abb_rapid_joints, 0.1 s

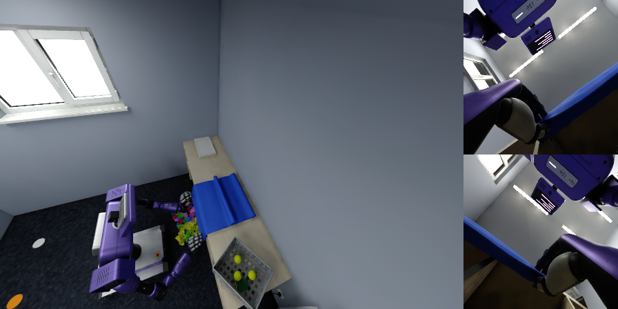R joints 42 18 -48 75 -144 -93 143, 798 -203 632, 76 -1 64, -64 0 76, 10, tips 26 63 218, 37 98 220, 7 99 220, -22 99 213, -48 103 191. L joints 32 16 -27 80 25 85 -23, 796 288 645, 77 0 63, 63 0 -77, 14, tips 26 -60 218, 37 -100 220, 7 -100 219, -22 -99 213, -48 -100 191. Torso joints 80. Camera 765 -797 2450, 31 64 -70, 93 -37 8
T_ROB_R: MoveAbsJ [42.1,18.3,-48.0,75.2,-144.3,-93.3,142.5], vmax, fine, tool0;
T_ROB_R: g_MoveTo 9.6;
T_ROB_R: Set_thumb [26.3,62.9,218.1];
T_ROB_R: Set_index [37.2,98.0,220.1];
T_ROB_R: Set_middle [7.1,99.5,219.6];
T_ROB_R: Set_ring [-21.9,99.4,212.8];
T_ROB_R: Set_little [-48.3,102.7,191.2];
T_ROB_L: MoveAbsJ [32.3,16.3,-27.2,80.4,24.6,85.2,-22.7], vmax, fine, tool0;
T_ROB_L: g_MoveTo 13.8;
T_ROB_L: Set_thumb [26.3,-59.9,217.7];
T_ROB_L: Set_index [36.7,-100.3,219.7];
T_ROB_L: Set_middle [7.3,-99.5,219.2];
T_ROB_L: Set_ring [-21.6,-99.3,212.9];
T_ROB_L: Set_little [-48.3,-100.4,191.5];
Set_torso [80.0];

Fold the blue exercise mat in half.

T_ROB_R: MoveAbsJ [42.2,18.2,-48.1,75.0,-144.4,-93.4,142.6], vmax, fine, tool0;
T_ROB_R: g_MoveTo 0.0;
T_ROB_R: Set_thumb [26.4,69.3,217.6];
T_ROB_R: Set_index [37.1,90.9,219.3];
T_ROB_R: Set_middle [7.1,94.0,219.1];
T_ROB_R: Set_ring [-21.9,94.4,212.8];
T_ROB_R: Set_little [-48.3,97.7,191.2];
T_ROB_L: MoveAbsJ [32.4,16.3,-27.3,80.2,24.5,85.3,-22.7], vmax, fine, tool0;
T_ROB_L: g_MoveTo 0.0;
T_ROB_L: Set_thumb [26.3,-64.9,217.7];
T_ROB_L: Set_index [36.6,-94.2,219.9];
T_ROB_L: Set_middle [7.3,-94.4,219.6];
T_ROB_L: Set_ring [-21.6,-94.3,213.0];
T_ROB_L: Set_little [-48.3,-94.4,191.5];
